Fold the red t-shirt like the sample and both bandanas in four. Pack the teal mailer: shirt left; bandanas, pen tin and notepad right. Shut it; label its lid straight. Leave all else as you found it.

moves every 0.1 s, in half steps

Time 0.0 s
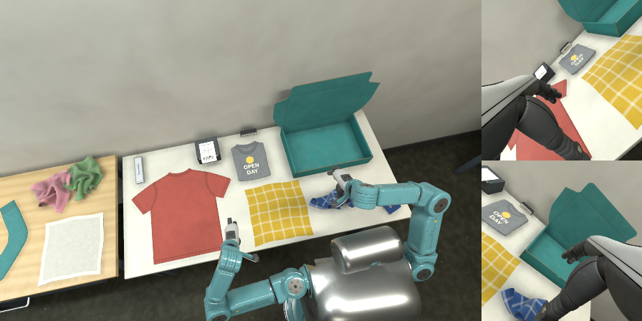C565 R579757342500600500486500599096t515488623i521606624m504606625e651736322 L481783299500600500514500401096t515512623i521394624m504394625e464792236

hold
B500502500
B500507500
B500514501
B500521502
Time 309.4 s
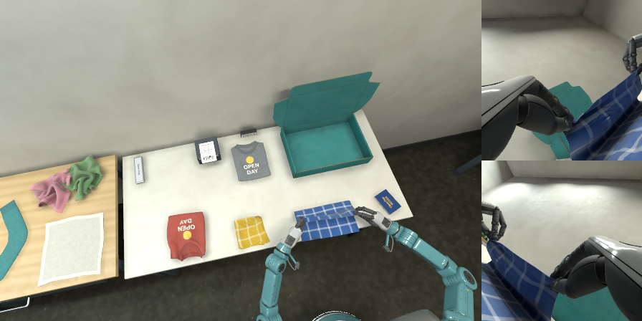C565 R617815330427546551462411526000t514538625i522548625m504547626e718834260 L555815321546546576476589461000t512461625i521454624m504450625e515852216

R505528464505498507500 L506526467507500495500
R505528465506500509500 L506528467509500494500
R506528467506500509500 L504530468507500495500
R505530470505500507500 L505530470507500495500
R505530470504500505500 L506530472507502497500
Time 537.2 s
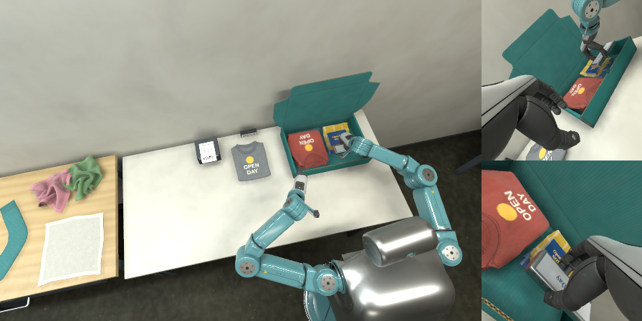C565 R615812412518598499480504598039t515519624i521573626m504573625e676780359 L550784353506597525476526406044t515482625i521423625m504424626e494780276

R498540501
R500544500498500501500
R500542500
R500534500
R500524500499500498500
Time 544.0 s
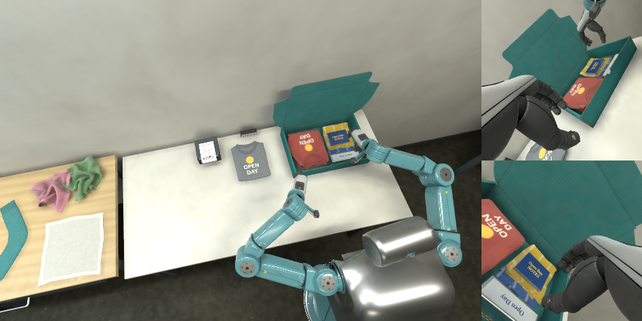C565 R620792411507597525480477595052t515513624i521580625m504581625e689774358 L550784353506597525476526406044t515482625i521423625m504424626e494780276

R512436519526496516500
R511436522528498517500
R511438522528498515500
R510438524526496516500
R506438526526496516500e521490494
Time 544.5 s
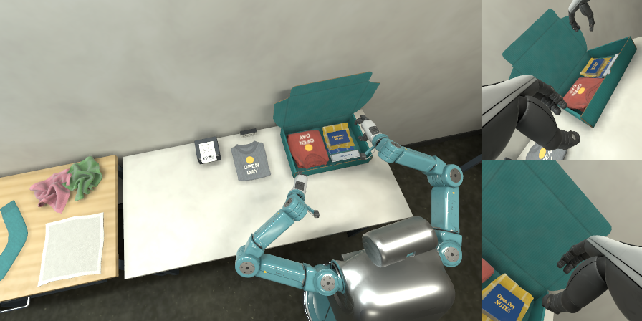C565 R622775417492588547482452586052t515513624i521580625m504580625e696772357 L550784353506597525476526406044t515482625i521423625m504424626e494780276

R505440528524498512500
R504440531520500507500
R501438534517500504500
R501434534517500504500
R500434537519500503500
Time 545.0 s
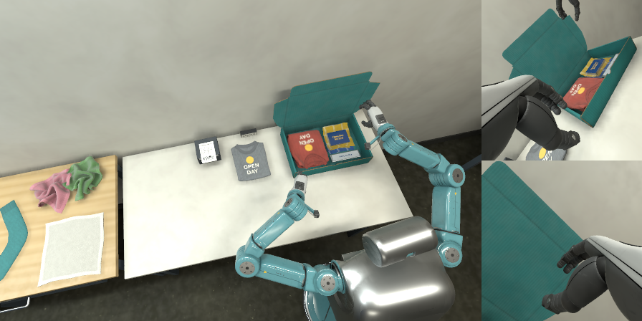C565 R622757427487578562485437576052t515513624i521580625m504580625e695768356 L550784353506597525476526406044t515482625i521423625m504424626e494780276

R501436540519500503500
R500440543519500503500e483480494
R498444544519500503500
R499448546519500503500
R499458550517500504500
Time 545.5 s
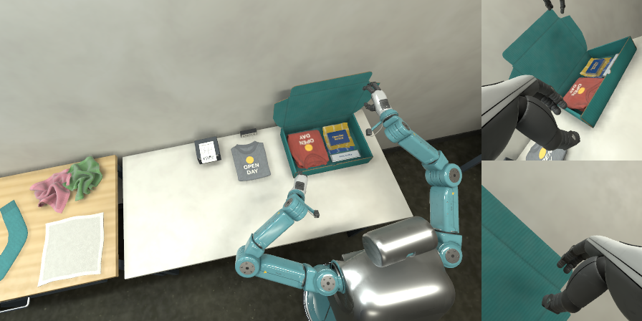C565 R622742439485567573487425565052t515513624i521580625m504580625e689764355 L550784353506597525476526406044t515482625i521423625m504424626e494780276

R498468553517500504500
R496476555517500504500
R492482559512500504500
R487488564507500501500
R488500555504500500500
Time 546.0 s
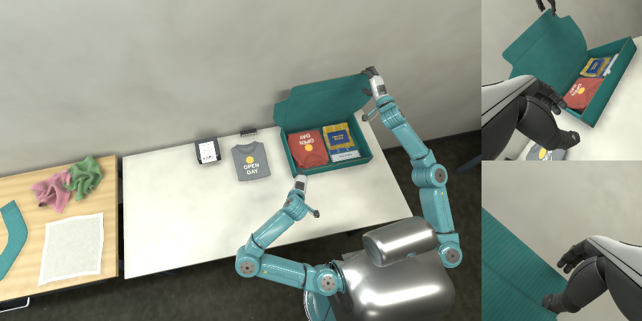C565 R620736455484559579488419558052t515513624i521580625m504580625e674763354 L550784353506597525476526406044t515482625i521423625m504424626e494780276

R489516543504500500500
R496528527503500501500
R498532512498500501500
R501524502
hold
